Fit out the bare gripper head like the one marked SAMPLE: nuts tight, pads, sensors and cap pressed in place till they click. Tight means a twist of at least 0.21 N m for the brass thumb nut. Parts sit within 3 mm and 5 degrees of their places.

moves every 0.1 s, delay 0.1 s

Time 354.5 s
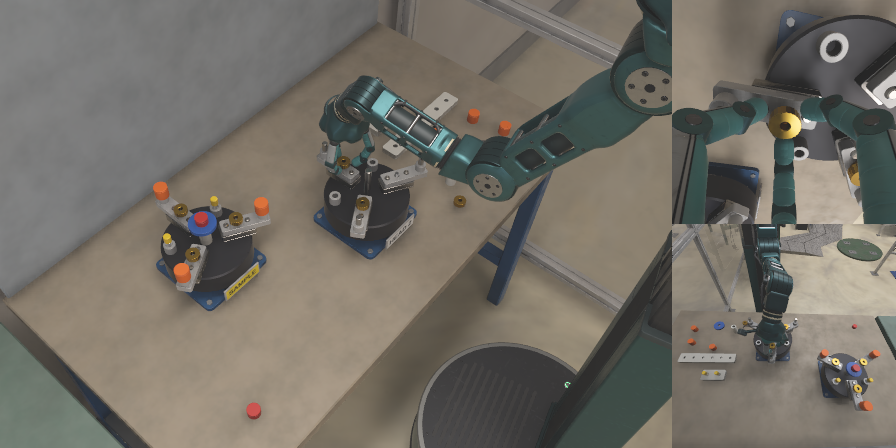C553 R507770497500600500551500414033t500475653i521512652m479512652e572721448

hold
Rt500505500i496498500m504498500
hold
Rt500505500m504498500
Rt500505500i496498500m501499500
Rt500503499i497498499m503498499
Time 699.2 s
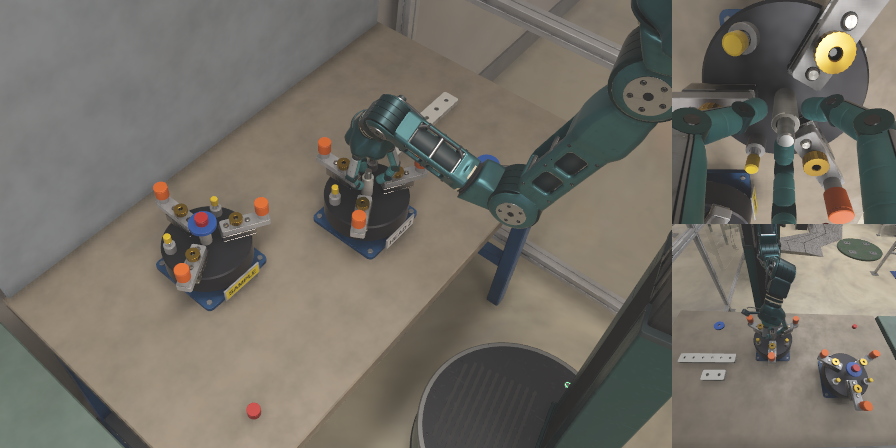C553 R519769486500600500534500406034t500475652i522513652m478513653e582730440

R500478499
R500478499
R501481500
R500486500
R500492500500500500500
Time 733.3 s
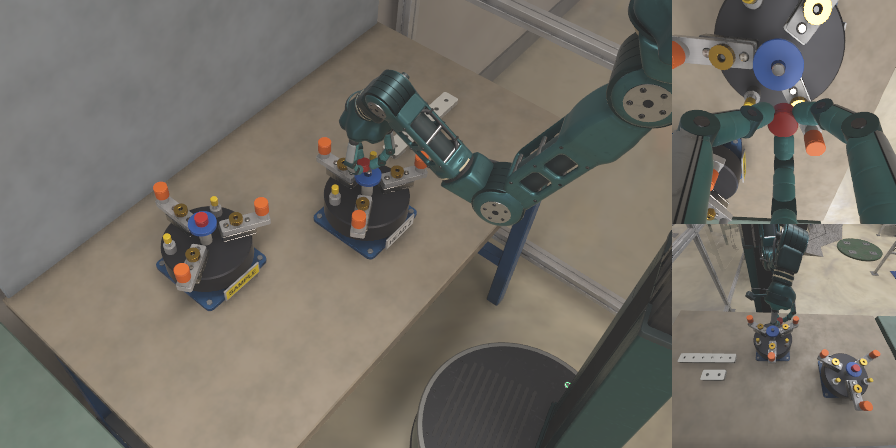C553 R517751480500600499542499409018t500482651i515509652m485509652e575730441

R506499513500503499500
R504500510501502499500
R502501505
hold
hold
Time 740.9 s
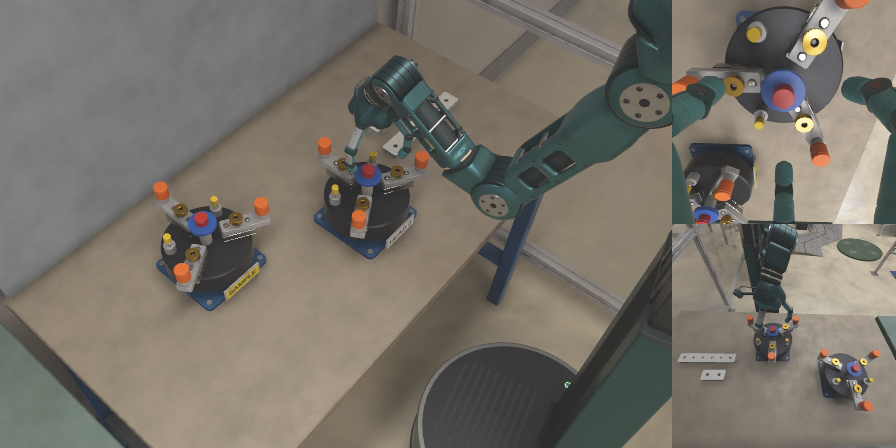C553 R521747487499600500537500407107t500437653i553531653m446531653e575729445

R515477523500504500500
R517479525500504500500
R517480526500504499500
R516481526500504499500
R514484524500504500500
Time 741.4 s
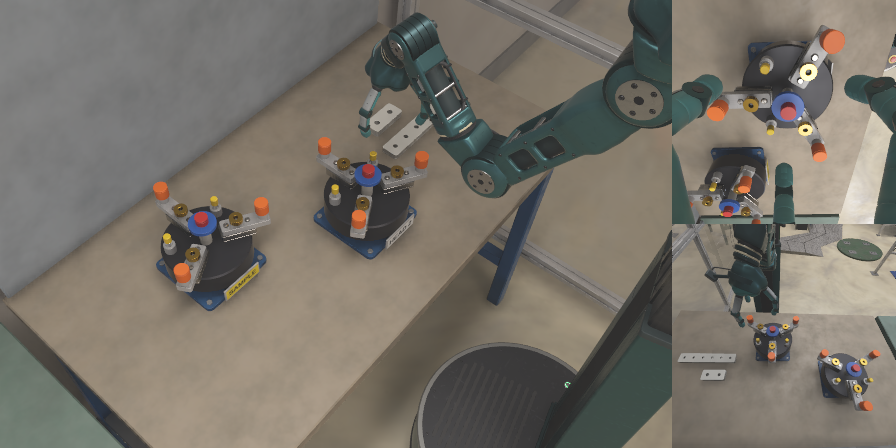C553 R529735499500600500530500405110t500436653i554531653m445532653e571724454

R513486520500504500500
R510488516
R508491512501502500500
R505494509
R503496506500501499500
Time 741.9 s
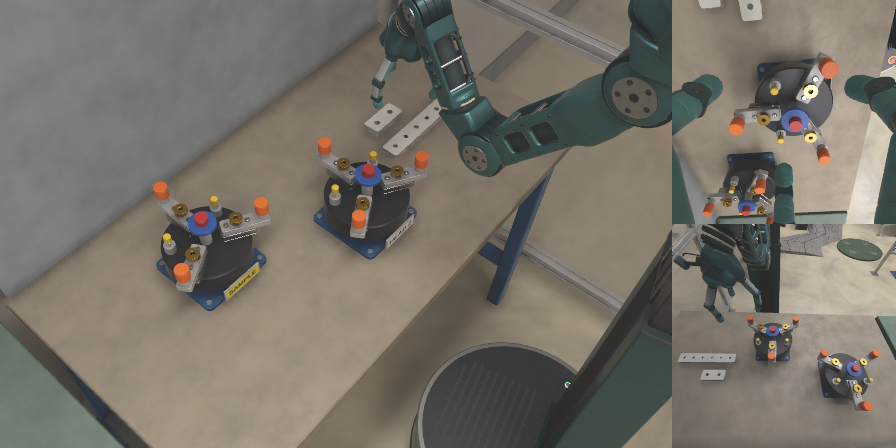C553 R535728509500600500525500403110t500436653i554531653m445532653e571721462

R501498503
R500499501
hold
hold
hold
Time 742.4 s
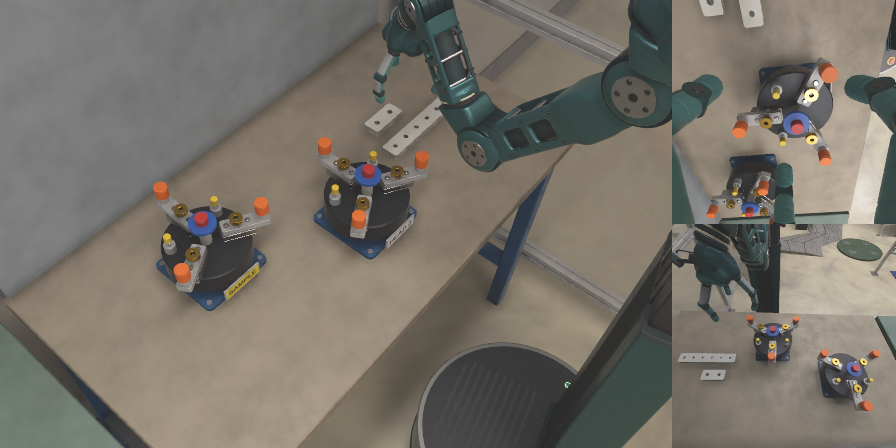C553 R536727511501600500524500403110t500436653i554531653m445532653e570720464

hold
R500500500
hold
hold
hold
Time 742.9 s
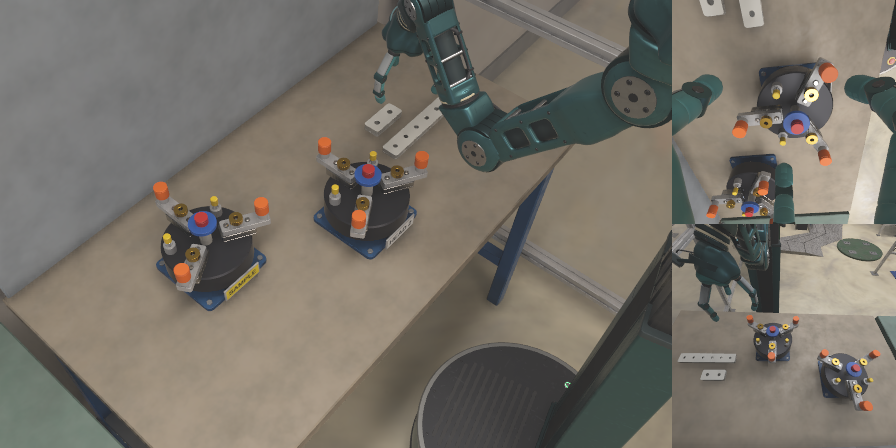C553 R536727511500600500524500403110t500436653i554531653m445532653e570720464

done
